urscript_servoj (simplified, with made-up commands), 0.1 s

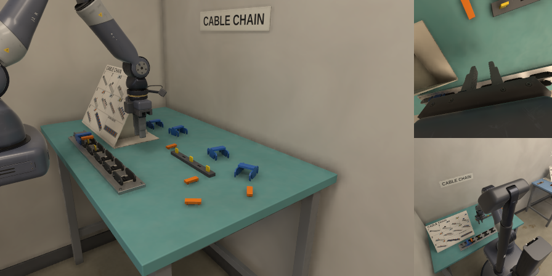R joints -3 44 98 0 38 3, 471 26 84, -1 0 -100, 0 -100 0, 29. Torso joints 538. Base. Camera 64 -901 414, 57 75 -33, 80 -60 1
servoj([-0.0588, 0.7762, 1.7163, 0.0074, 0.6579, 0.0534])
rq_move(188)
set_torso([0.538])
set_base([0.000, 0.000, 0.0000])

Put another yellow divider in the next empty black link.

servoj([0.0097, 0.8383, 1.5778, -0.0002, 0.7314, -0.0086])
set_base([0.000, 0.000, -0.0001])
